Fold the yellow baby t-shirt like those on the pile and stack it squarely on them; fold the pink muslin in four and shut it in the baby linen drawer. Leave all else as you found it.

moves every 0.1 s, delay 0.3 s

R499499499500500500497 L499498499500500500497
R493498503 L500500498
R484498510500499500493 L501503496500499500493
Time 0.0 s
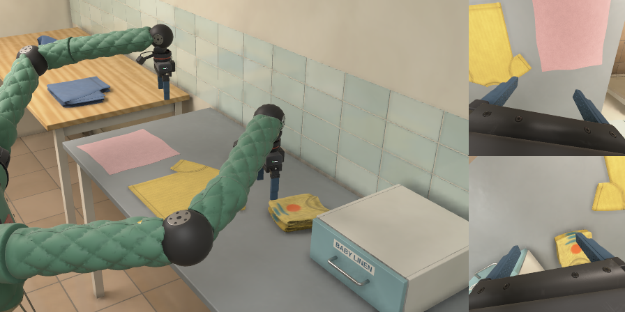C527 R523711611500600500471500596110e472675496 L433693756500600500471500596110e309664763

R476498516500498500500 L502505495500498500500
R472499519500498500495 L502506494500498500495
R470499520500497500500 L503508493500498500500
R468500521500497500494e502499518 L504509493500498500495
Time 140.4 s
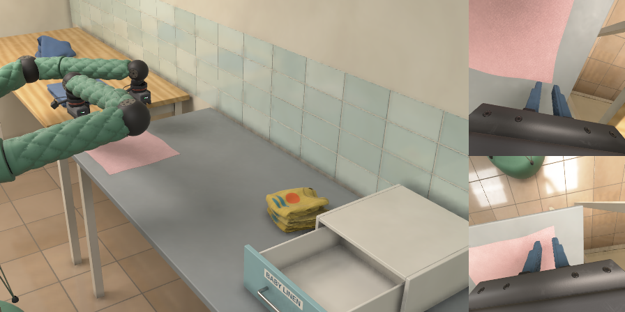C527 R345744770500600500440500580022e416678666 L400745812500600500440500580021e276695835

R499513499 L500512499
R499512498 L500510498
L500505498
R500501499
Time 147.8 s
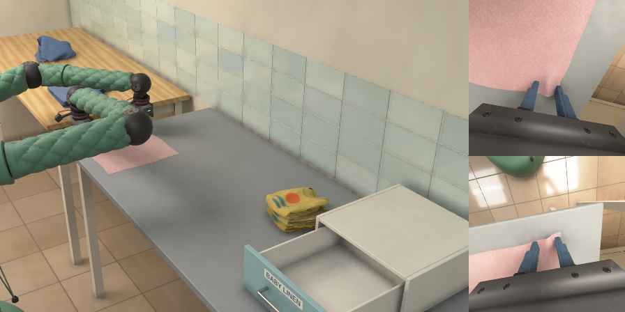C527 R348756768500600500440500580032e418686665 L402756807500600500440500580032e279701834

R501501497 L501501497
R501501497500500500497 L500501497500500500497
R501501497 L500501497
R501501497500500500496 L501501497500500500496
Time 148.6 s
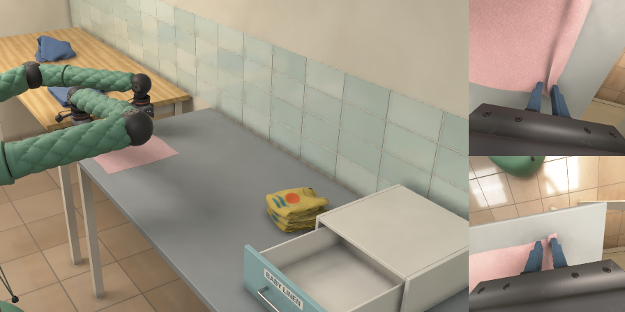C527 R349756767500600500440500580018e418686664 L403756806500600500440500580018e280701834

R501501497
R501501497500500500497 L500502498500500500497
R502501497 L500501497
R502501497500500500497 L501501497500500500497
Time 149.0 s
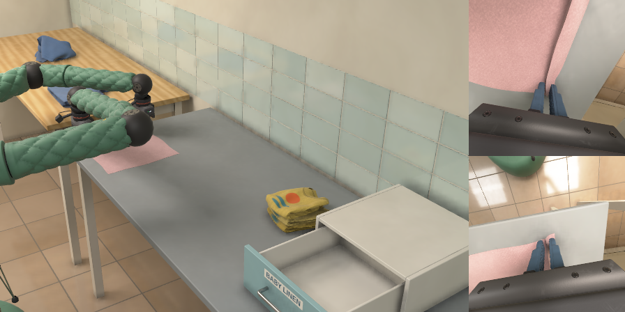C527 R349756767500600500440500580011e419686663 L404756806500600500440500580011e281701834

R501501497
R501501497 L501502498
R501501497
R501501497 L500501498
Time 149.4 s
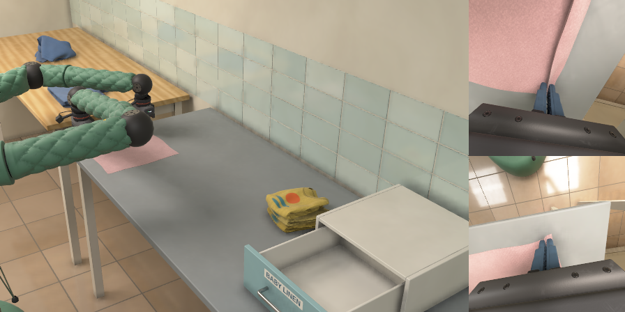C527 R350756766500600500440500580002e419686662 L404756805500600500440500580004e281701833

L500501498
hold
hold
hold
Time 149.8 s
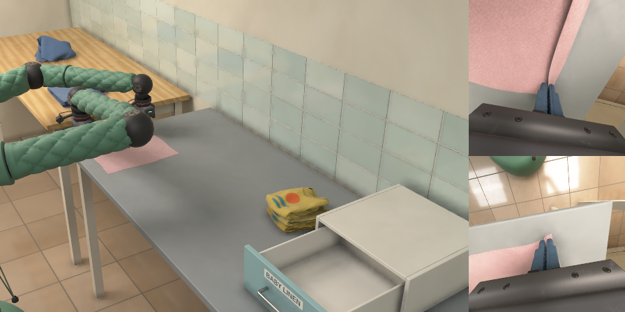C527 R350756765500600500440500580002e419686662 L405756805500600500440500580002e281701833

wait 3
R501496498501500501500 L500495498502500501500
R501490497503500502500 L501489498503500503500
R502485496504500503500 L502484496504500503500
R502484496504500503500 L501483495504500503500
R502484495504500503500 L501484495504500503500
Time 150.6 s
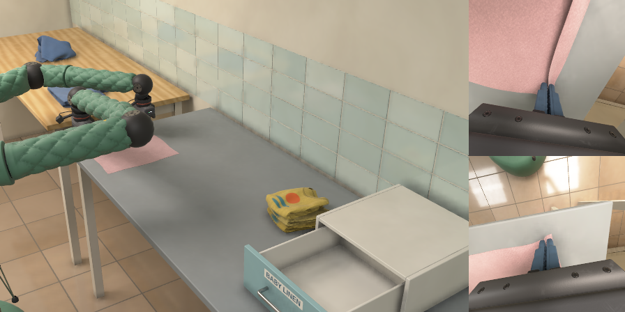C527 R350756765499600500440499580002e420686661 L405756805499600501440499580002e282701833

R502485495504500503500 L503485495503499502500
R504486494504500503500 L504486494503500502500
R505486493504500503500 L505486493504500503500
R506486491504500503500 L505486491504500503500
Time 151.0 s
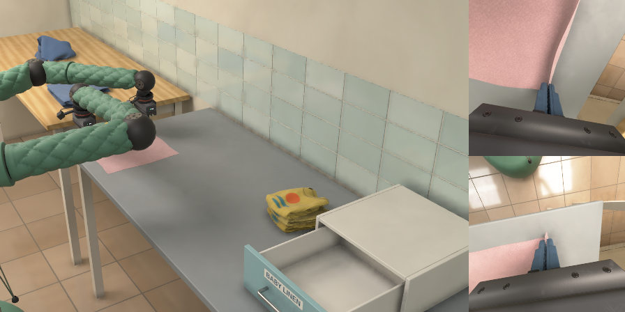C527 R351750764495600506440492580002e421686655 L405750803495600506440492580002e286696831

R506488490503500502500 L506487491504500503500e518492488
R506488490503500502500 L506487490504500503500e519491487
R507488490504500503500 L507488490504500503500
R507489489504500503500 L507489489504500503500
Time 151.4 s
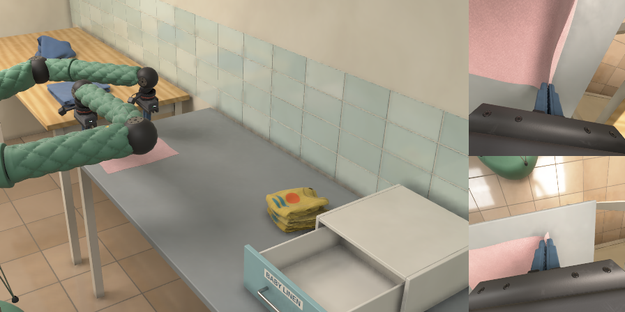C527 R353745761491599512441485579002e424686648 L408745801491599511441486579002e290693828

R508490488504500503500e504505479 L508489488504500502500
R508490488504500503500 L508490488504500502500
R508491487504500503500 L507491487504500503500
R508492487503500503500 L508492487504500503500e521489482
